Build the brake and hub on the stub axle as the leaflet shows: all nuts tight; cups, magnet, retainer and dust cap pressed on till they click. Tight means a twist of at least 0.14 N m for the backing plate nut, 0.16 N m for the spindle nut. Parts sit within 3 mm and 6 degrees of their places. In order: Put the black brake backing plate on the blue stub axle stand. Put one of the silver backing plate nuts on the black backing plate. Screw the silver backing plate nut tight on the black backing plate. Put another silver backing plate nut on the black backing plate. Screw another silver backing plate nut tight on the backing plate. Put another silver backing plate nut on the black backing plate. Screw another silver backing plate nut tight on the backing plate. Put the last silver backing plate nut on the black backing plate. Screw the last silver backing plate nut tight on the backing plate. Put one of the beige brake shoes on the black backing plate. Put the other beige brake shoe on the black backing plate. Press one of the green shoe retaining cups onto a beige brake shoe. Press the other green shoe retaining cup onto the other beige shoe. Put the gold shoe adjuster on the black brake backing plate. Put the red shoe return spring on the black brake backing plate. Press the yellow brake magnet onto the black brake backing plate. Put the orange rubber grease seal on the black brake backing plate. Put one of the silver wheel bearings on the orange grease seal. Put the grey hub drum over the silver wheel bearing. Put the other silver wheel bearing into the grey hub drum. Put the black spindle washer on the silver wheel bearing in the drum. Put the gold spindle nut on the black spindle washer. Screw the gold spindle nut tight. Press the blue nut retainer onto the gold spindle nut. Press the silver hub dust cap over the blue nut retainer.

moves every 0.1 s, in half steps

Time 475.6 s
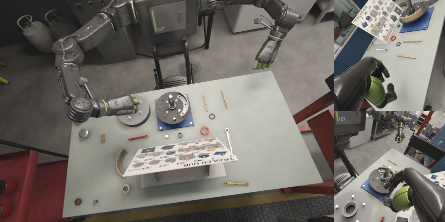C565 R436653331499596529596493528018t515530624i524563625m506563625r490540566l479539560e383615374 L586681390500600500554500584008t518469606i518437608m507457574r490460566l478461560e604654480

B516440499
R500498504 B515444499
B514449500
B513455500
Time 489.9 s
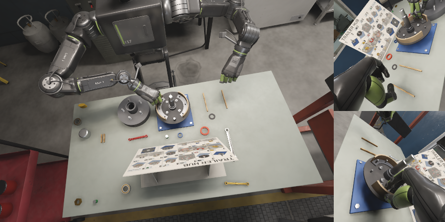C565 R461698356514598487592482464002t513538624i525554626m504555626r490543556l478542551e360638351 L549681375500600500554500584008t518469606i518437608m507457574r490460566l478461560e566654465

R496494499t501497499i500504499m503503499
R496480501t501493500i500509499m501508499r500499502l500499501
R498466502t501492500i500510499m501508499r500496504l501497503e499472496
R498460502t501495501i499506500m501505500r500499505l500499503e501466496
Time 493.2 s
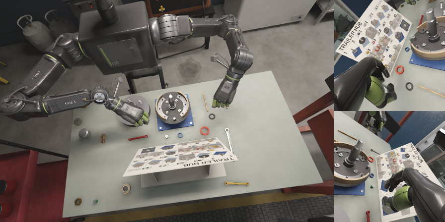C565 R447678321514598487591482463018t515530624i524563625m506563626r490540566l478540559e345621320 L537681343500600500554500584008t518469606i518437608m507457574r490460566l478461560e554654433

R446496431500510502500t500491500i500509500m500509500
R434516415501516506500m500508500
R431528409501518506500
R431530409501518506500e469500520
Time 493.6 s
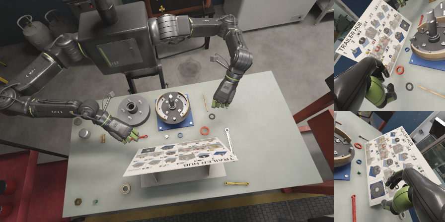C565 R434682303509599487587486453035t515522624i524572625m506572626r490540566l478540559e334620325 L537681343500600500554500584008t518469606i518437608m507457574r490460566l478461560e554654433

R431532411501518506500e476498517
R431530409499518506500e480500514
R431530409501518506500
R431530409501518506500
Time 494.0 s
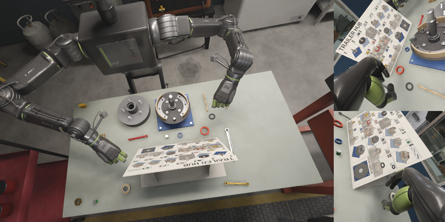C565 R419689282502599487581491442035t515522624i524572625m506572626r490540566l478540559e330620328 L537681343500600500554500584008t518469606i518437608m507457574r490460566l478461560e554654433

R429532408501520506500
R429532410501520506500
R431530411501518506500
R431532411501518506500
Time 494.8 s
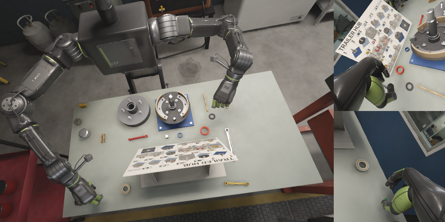C565 R390704243491599492562499422035t515522624i524572625m506572626r490540566l478540559e337627323 L537681343500600500554500584008t518469606i518437608m507457574r490460566l478461560e554654433

R458538448
R474536470
R487522488
hold
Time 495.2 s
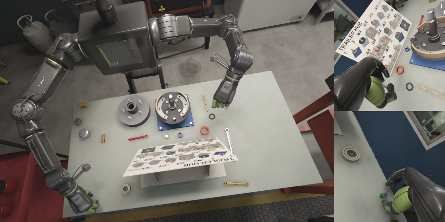C565 R386710237491599492561500421035t515522624i524572625m506572626r490540566l478540559e342635321 L537681343500600500554500584008t518469606i518437608m507457574r490460566l478461560e554654433

R500498502500502500500
R500498502
R500498502500500500500
hold
hold
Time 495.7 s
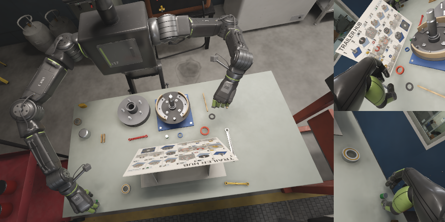C565 R386710237490599493561500420035t515522624i524572625m506572626r490540566l478540559e342635321 L537681343500600500554500584008t518469606i518437608m507457574r490460566l478461560e554654433

R490504497
R485512494
R488526497
R496534499
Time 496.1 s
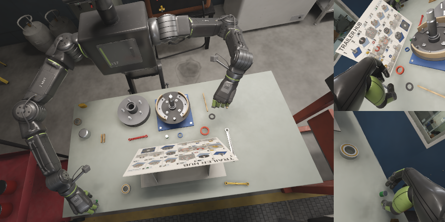C565 R384713235491599493561500421035t515522624i524572625m506572626r490540566l478540559e343638321 L537681343500600500554500584008t518469606i518437608m507457574r490460566l478461560e554654433

R500528502
R500514502
R498508502
R498508502
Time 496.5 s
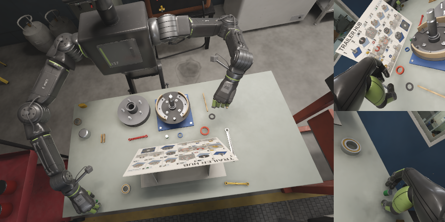C565 R384718235491599493561500420035t515522624i524572625m506572626r490540566l478540559e344641321 L537681343500600500554500584008t518469606i518437608m507457574r490460566l478461560e554654433

hold
R498504504i500501501
Rt501500500
hold
R498504504t501506500i500495500m500494500
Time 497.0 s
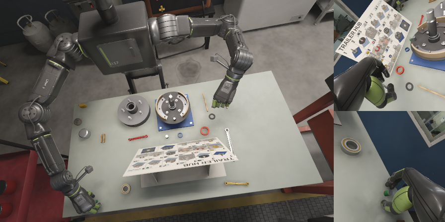C565 R384718235491599492561499420035t515521624i523571625m506572626r490540566l478540559e345641321 L537681343500600500554500584008t518469606i518437608m507457574r490460566l478461560e554654433

R498498502t500505500
R500492502t500505500i500494500m500494500
Rt500504500i500494500m500494500
Rt500504500i500495500m500494500
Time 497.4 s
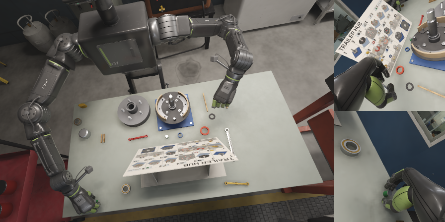C565 R385717235491599493561500421021t515528624i524564626m506564626r490540566l478540559e345641321 L537681343500600500554500584008t518469606i518437608m507457574r490460566l478461560e554654433

Rt500504500i500494500m500494500
Rt500504500i500494500m500494500
Rt500504500i500494500m500494500
Rt500505500i500494500m500494500
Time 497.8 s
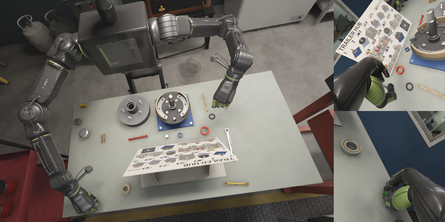C565 R384717235491599493561500420009t516532625i524557626m506557626r490540566l478540559e344641321 L537681343500600500554500584008t518469606i518437608m507457574r490460566l478461560e554654433

Rt499500500i500494500m500498499
Rt500502499i500498499m500497498
Rt500507498i499498499m500496498r500500499l501500499
Rt501509498r500500497l501500497
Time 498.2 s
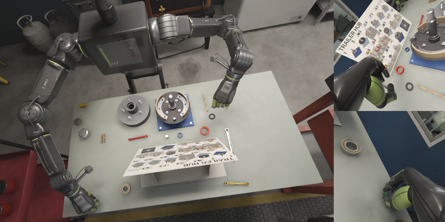C565 R384717235491599493561500420007t516532624i524554626m507555626r490540565l479540559e344640321 L537681343500600500554500584008t518469606i518437608m507457574r490460566l478461560e554654433

Rt500507498
Ri500498499r500500497
Rt500505499r500500497l500500498
R498496502r500501498
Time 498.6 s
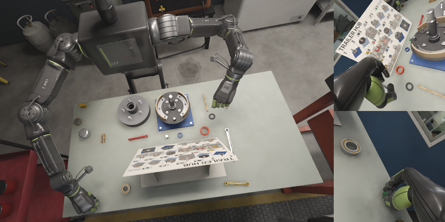C565 R385717235491599493561500421007t516533624i524555625m507556626r490540561l479540556e344641321 L537681343500600500554500584008t518469606i518437608m507457574r490460566l478461560e554654433

R498492502
R498486502
R500482502e498484500
R500478502
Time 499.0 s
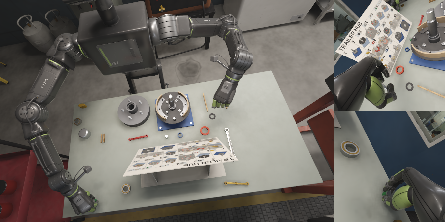C565 R385714235491599492561500420007t516533625i524555625m507556626r490541561l479540555e344639321 L537681343500600500554500584008t518469606i518437608m507457574r490460566l478461560e554654433

R500474502
R498470502
R498468502
R498468502
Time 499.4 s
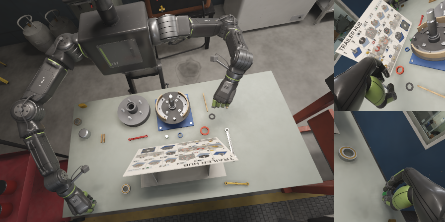C565 R385708235490599493561500420007t516533625i524555625m507556626r490541561l479540555e342635321 L537681343500600500554500584008t518469606i518437608m507457574r490460566l478461560e554654433

R498478502
hold
hold
hold
B501500500
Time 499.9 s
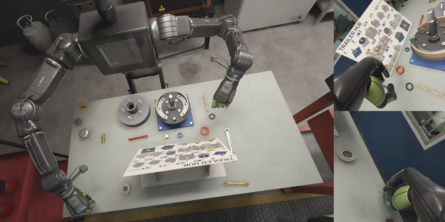C565 R384707235491599493561500420007t516533625i524555625m507556626r490541561l479540555e342634321 L537681343500600500554500584008t518469606i518437608m507457574r490460566l478461560e554654433

B503500499
B503500499
hold
hold
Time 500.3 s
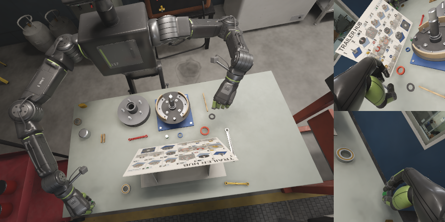C565 R384707234491599493560500420007t516533625i524555625m507556626r490541561l479540555e342634320 L537681342500600500554500584008t518469606i518437608m507457574r490460566l478461560e554654432

hold
hold
hold
hold
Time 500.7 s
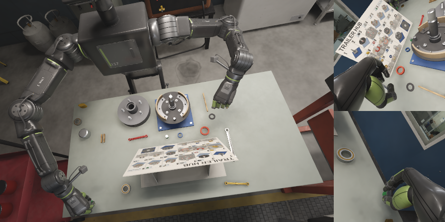C565 R384707234491599493560500420007t516533625i524555625m507556626r490541561l479540555e342634320 L537681342500600500554500584008t518469606i518437608m507457574r490460566l478461560e554654432

R512480518
R527460540t500507498r499501498l500501499
R548458568t500508498i499497499m499496498l500501498
R563470591500502498500t500509497m499495498r500501498
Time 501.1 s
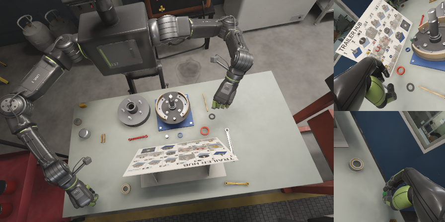C565 R392701245490599492560500420006t516534624i524555625m506556626r490542559l478541554e337627322 L537681342500600500554500584008t518469606i518437608m507457574r490460566l478461560e554654432

R570478599500504498500t500510497i499496499r500501498l500501498
R572482600502506500500i499496498m500494497r500501498l500501498e495470505
R574484600i499495498r500501498
R572484600502504498500
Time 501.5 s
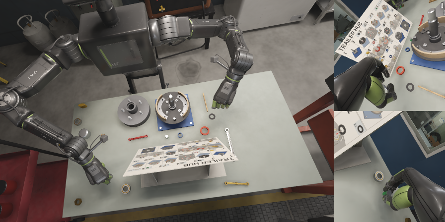C565 R407697266490599492557500418005t516534624i524555625m506555626r490543557l478542552e335620324 L537681342500600500554500584008t518469606i518437608m507457574r490460566l478461560e554654432

R570482599502504498500
R570484601502504498500
R572484600502504500500e537494478
R572484600502504500500e550492474
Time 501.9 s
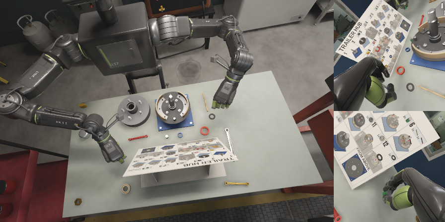C565 R422693288490599493555500416005t516534624i524555625m506555626r490543556l478542551e340620321 L537681342500600500554500584008t518469606i518437608m507457574r490460566l478461560e554654432

R570484599500504500500e564494472
R570486601502506500500e570498470
R570482599e586498470
R570484599502504500500e598500474
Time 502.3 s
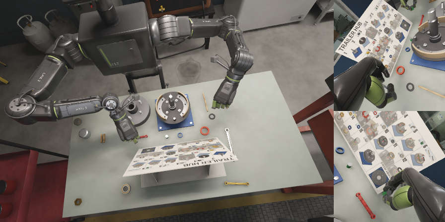C565 R438690309490599493552500414005t516534624i524555625m506555626r490543556l478542551e355620315 L537681342500600500554500584008t518469606i518437608m507457574r490460566l478461560e554654432

R570482599500504498500e607500479
R570486601502504500500e619504487
R570482599502504500500e624502495
R568486599502504500500e624514505
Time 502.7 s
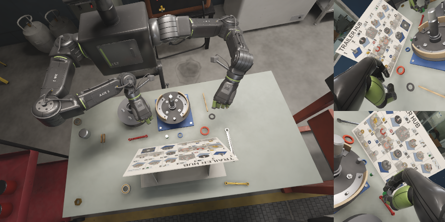C565 R453687331490599494549500413005t516534624i524555625m506555626r490543556l478542551e380620313 L537681342500600500554500584008t518469606i518437608m507457574r490460566l478461560e554654432

R565490595500504500500e617544513
R558496584500504500500e602580521
R543508562t499508498i499496499m500496499l500500499e574584523
R523522539t499507498i499497499e544566520
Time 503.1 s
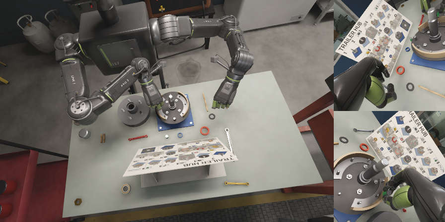C565 R464688347489599494547500412006t516534624i524555626m507556626r490543556l478542551e402633317 L537681342500600500554500584008t518469606i518437608m507457574r490460566l478461560e554654432

R510516519t498506498l501500500e521534511
Rt499506498l501500501
R498498502r500500501
Rt500507498
hold
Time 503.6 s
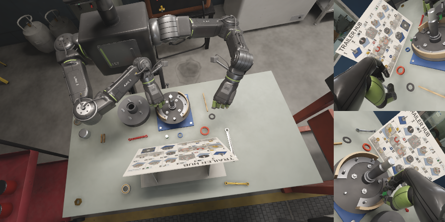C565 R465690348489599494547500412006t515534624i524554625m507556626r490543557l478542552e404638319 L537681342500600500554500584008t518469606i518437608m507457574r490460566l478461560e554654432

R498502498
R497508494498500498500e494518501
R497514496e494530503
R496516500e497532506
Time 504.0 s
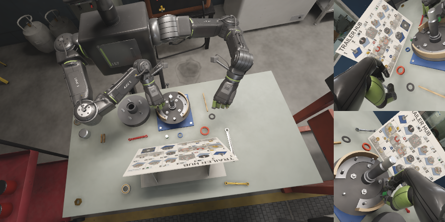C565 R465692347490599493547499412006t515534624i524554625m507556626r490543557l478542552e403641319 L537681342500600500554500584008t518469606i518437608m507457574r490460566l478461560e554654432

R494512499e496524503
R492506501e494522503
R492504501e495524505
R494508501e495526505
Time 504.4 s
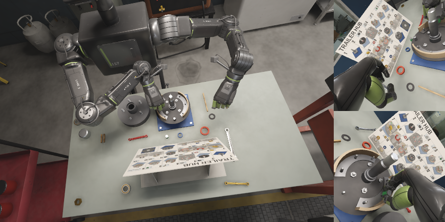C565 R464694347490599493548499412005t517535624i524555626m507556626r490543557l478542552e401646319 L537681342500600500554500584008t518469606i518437608m507457574r490460566l478461560e554654432

R496510501t499507498m499495497e497524506
R496510501t498507498i499495498m499494497r500500499e499522506
R494508501t498508497
Rl500500499
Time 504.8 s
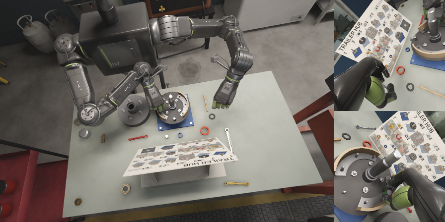C565 R464696347490599493548499412005t517535624i524555625m506555626r490543557l478542552e400651320 L537681342500600500554500584008t518469606i518437608m507457574r490460566l478461560e554654432

hold
hold
R496504501t498509497i498494498m500494497e500512504
R496510501t498507498i499496499m500495498e499520508
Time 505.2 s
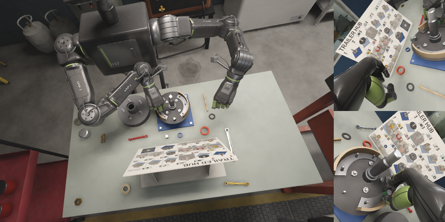C565 R464696347490599493548499412005t517535624i524555625m506555625r490543556l478542551e400651320 L537681342500600500554500584008t518469606i518437608m507457574r490460566l478461560e554654432

Rt499502499i500499499m500498499
R496504501t500499500i500501500m500501500
Rt500497500i500503500m500503500
Rt499496500i500503500m500504500
